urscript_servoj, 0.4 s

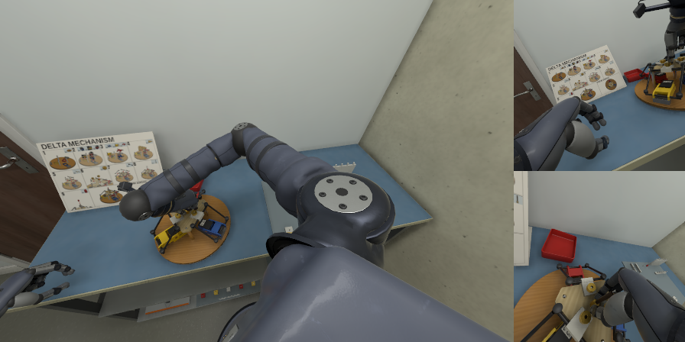R joints 76 32 -96 105 57 -114 161, 492 -195 126, 10 1 -99, 6 -100 0, 2, tips 15 35 125, 16 58 125, 6 45 63, -10 42 56, -22 42 51. L joints 44 39 -51 74 106 -45 -40, 612 144 101, -1 -47 -88, -68 65 -34, 16, tips 15 -31 124, 24 -62 125, 6 -63 125, -10 -40 66, -21 -39 59. Torso joints 799. Base. Head -55 46. Camera 96 -66 662, 40 -58 -72, -82 -57 0
servoj([1.3178, 0.5567, -1.6672, 1.8263, 0.9984, -1.9846, 2.8030]) # right
rq_move(250) # right
set_thumb([0.015, 0.035, 0.125]) # right
set_index([0.016, 0.058, 0.125]) # right
set_middle([0.006, 0.045, 0.063]) # right
set_ring([-0.010, 0.042, 0.056]) # right
set_little([-0.022, 0.042, 0.051]) # right
servoj([0.7660, 0.6830, -0.8847, 1.2894, 1.8447, -0.7779, -0.6976]) # left
rq_move(212) # left
set_thumb([0.015, -0.031, 0.124]) # left
set_index([0.024, -0.062, 0.125]) # left
set_middle([0.006, -0.063, 0.125]) # left
set_ring([-0.010, -0.040, 0.066]) # left
set_little([-0.021, -0.039, 0.059]) # left
set_torso([0.799])
set_base([0.000, 0.000, 0.0000])
set_head([-0.9680, 0.7981])

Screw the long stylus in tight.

servoj([1.3499, 0.5552, -1.7077, 1.8283, 1.0259, -1.9599, 2.8198]) # right
rq_move(240) # right
set_thumb([0.015, 0.031, 0.125]) # right
set_index([0.016, 0.061, 0.125]) # right
set_middle([0.006, 0.044, 0.063]) # right
set_ring([-0.010, 0.041, 0.056]) # right
set_little([-0.021, 0.041, 0.052]) # right
rq_move(211) # left
set_thumb([0.015, -0.031, 0.125]) # left
set_index([0.024, -0.063, 0.125]) # left
set_base([0.000, 0.000, 0.0004])
